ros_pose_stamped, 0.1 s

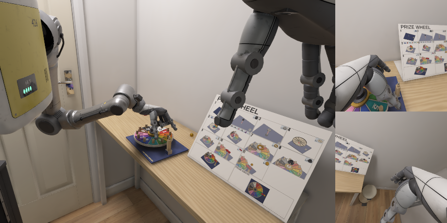R 514 -334 438, 0 0 -100, 100 0 0, 104, tips 9 -10 133, 25 112 135, 7 113 135, -11 113 131. L 496 246 108, 37 -47 -80, -83 -55 -6, 61, tips 10 1 136, 16 -105 136, 7 -47 80, -11 -44 71. Base. Camera 359 -525 519, 17 91 -38, 99 -16 5
right_pose: {position: {x: 0.5144, y: -0.3339, z: 0.4380}, orientation: {x: -0.707, y: -0.707, z: 0.000, w: 0.001}}
right_gripper: {position: 0.1037}
right_thumb: {thumb_x: 0.0088, thumb_y: -0.0100, thumb_z: 0.1331}
right_index: {index_x: 0.0249, index_y: 0.1122, index_z: 0.1349}
right_middle: {middle_x: 0.0065, middle_y: 0.1127, middle_z: 0.1353}
right_ring: {ring_x: -0.0114, ring_y: 0.1131, ring_z: 0.1313}
left_pose: {position: {x: 0.4964, y: 0.2457, z: 0.1078}, orientation: {x: 0.832, y: -0.459, z: 0.289, w: 0.122}}
left_gripper: {position: 0.0606}
left_thumb: {thumb_x: 0.0100, thumb_y: 0.0007, thumb_z: 0.1355}
left_index: {index_x: 0.0160, index_y: -0.1049, index_z: 0.1364}
left_middle: {middle_x: 0.0070, middle_y: -0.0473, middle_z: 0.0802}
left_ring: {ring_x: -0.0108, ring_y: -0.0435, ring_z: 0.0709}
base: {forward: 0.0000, left: 0.0000, turn_left: 0.000}

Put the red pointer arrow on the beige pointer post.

right_pose: {position: {x: 0.5144, y: -0.3339, z: 0.4380}, orientation: {x: -0.707, y: -0.707, z: 0.001, w: 0.001}}
left_gripper: {position: 0.0711}
left_thumb: {thumb_x: 0.0088, thumb_y: 0.0102, thumb_z: 0.1329}
left_index: {index_x: 0.0165, index_y: -0.1119, index_z: 0.1341}
left_middle: {middle_x: 0.0069, middle_y: -0.0473, middle_z: 0.0803}
left_ring: {ring_x: -0.0109, ring_y: -0.0442, ring_z: 0.0705}
